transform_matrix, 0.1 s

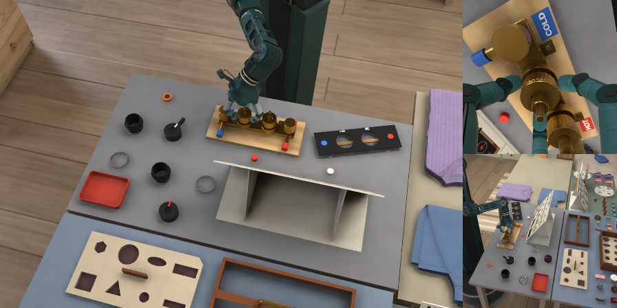R 247 202 78, 0 -1 -100, -95 31 0, 49, tips 0 -33 153, 28 16 152, -28 16 152. Base. Camera 807 928 1321, -30 -43 -85, -79 61 -3
matrix: -0.313 -0.950 -0.004 0.247 -0.950 0.313 -0.007 0.202 0.007 0.001 -1.000 0.078; gripper: 0.049; thumb: 0.000 -0.033 0.153; index: 0.028 0.016 0.152; middle: -0.028 0.016 0.152
base: 0.000 0.000 0.000

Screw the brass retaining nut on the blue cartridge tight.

matrix: 0.092 -0.996 -0.001 0.247 -0.996 -0.092 0.001 0.201 -0.001 0.001 -1.000 0.078; middle: -0.028 0.017 0.152
